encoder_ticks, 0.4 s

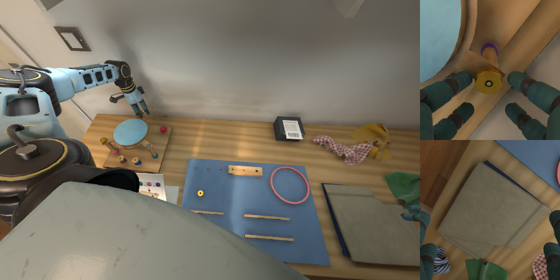R joints 86 94 -89 113 89 -87 -41, 377 -440 283, 0 0 -100, 50 87 0, 112, tips 19 -66 131, 19 66 131, -19 66 131, -19 -66 131. L joints 70 77 -95 64 100 -63 -138, 429 582 140, 6 -4 -100, 54 84 0, 33, tips 19 25 131, 19 -25 131, -19 -25 131, -19 24 131. Torso joints 810. Base. Head 29 57. Camera 112 33 717, 47 26 -84, 48 -88 0
3026,3119,1037,3332,3063,1059,1577,112,19,-66,131,19,66,131,-19,66,131,-19,-66,131,2839,2920,963,2776,3190,1335,475,33,19,25,131,19,-25,131,-19,-25,131,-19,24,131,810,0,0,2048,2374,2700

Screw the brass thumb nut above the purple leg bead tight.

3027,3121,1038,3335,3064,1058,1577,112,19,-66,131,19,66,131,-19,66,131,-19,-66,131,2882,2924,904,2783,3175,1367,924,33,19,25,131,19,-25,131,-19,-24,131,-19,24,131,809,0,0,2048,2374,2699
